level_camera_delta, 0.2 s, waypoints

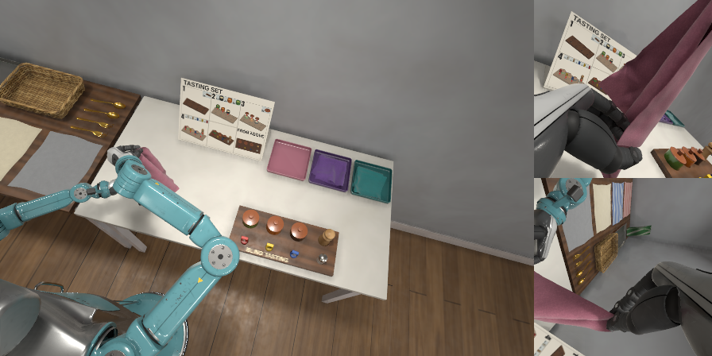R -326 799 487, 21 61 76, -96 0 27, 0, tips 16 39 126, 22 48 125, 7 46 125. L -348 1051 464, 91 24 -34, -35 0 -94, 22, tips 15 -28 124, 21 -65 126, 4 -65 125. Base. Camera 2051, 9 89 46, 100 -10 0

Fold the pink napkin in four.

R500500500500500500501t502533486i497482492m498492495 L500500500501500500499t500500499i500499499m500499500 B500500500
